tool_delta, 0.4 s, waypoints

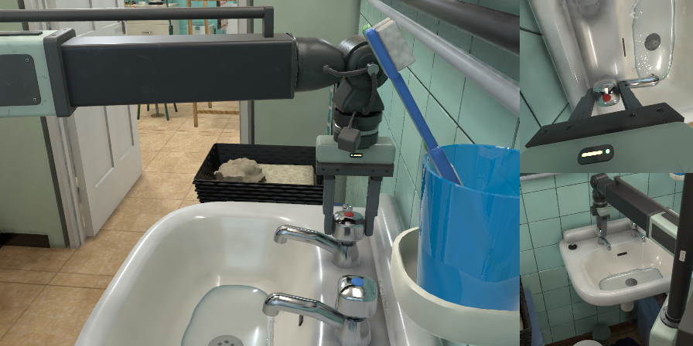R 140 381 658, 0 100 0, -100 0 8, 52. Camera 508, 0 40 92, 100 0 0

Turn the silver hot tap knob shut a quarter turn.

R500499500500500511494
